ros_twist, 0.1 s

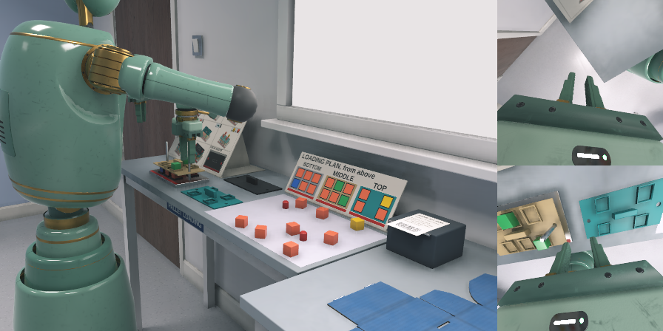R 351 -104 103, 0 1 -100, 3 -100 -1, 37. L 403 400 156, 1 0 -100, -77 -64 -1, 20. Base. Camera -283 -1366 441, 55 80 -25, 83 -56 0

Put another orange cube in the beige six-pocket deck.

right_twist: {linear: {x: 0.031, y: -0.235, z: -0.002}, angular: {x: 0.01, y: 0.00, z: 0.18}}
right_gripper: {position: 0.037}
left_twist: {linear: {x: 0.000, y: 0.000, z: 0.000}, angular: {x: 0.00, y: 0.00, z: 0.00}}
left_gripper: {position: 0.020}
cmd_vel: {linear: {x: 0.000, y: 0.000}, angular: {z: 0.00}}
